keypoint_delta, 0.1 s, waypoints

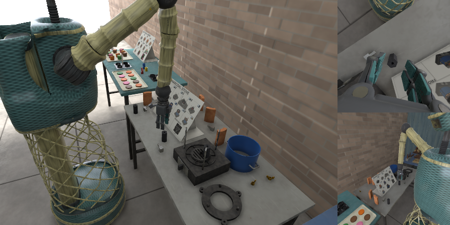R -12 761 1053, 0 100 0, 38 0 93, 54. Base. Camera 892, 2 54 84, 100 -3 0

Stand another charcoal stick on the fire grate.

R499521499 B500500500
